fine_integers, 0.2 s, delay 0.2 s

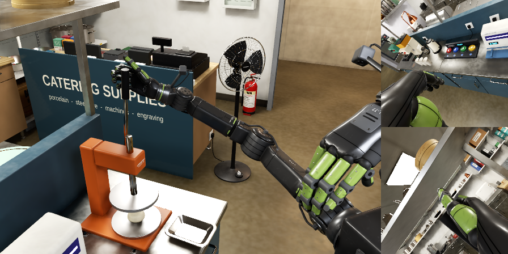R 477 -754 582, 92 32 23, 25 -92 29, 0, tips 65 96 80, 23 80 105, 5 85 111, -14 78 106, -32 68 91. L 295 -7 643, 0 0 -100, -100 0 0, 96, tips 15 12 123, 21 -106 124, 4 -106 125, -13 -107 122, -28 -104 102. Camera 653 301 970, -33 -82 -47, -93 37 0
47694,-75429,58199,-18396,-6028,-24370,0,6467,9565,7986,2282,8030,10462,476,8464,11123,-1350,7830,10582,-3171,6845,9072,29517,-674,64273,-22223,22197,30,9600,1502,1197,12309,2111,-10564,12424,399,-10617,12531,-1255,-10691,12154,-2815,-10435,10223

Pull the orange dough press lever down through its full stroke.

47724,-74426,57968,-18411,-6050,-24333,0,6476,9574,7958,2290,8052,10498,474,8451,11119,-1351,7817,10577,-3172,6835,9067,29507,-683,64270,-22224,22200,12,9600,1502,1197,12309,2111,-10564,12424,399,-10617,12530,-1255,-10691,12154,-2815,-10435,10223
